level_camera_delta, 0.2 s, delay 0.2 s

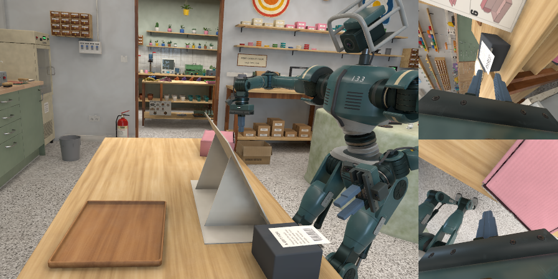R 170 312 1466, 4 99 -9, -79 9 61, 0. L 334 325 681, -78 42 -46, 42 90 11, 26. Base. Camera 1244, 1 24 97, 100 -5 0

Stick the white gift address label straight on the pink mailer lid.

R500500500500500500501 L488508493499500501500 B500500500
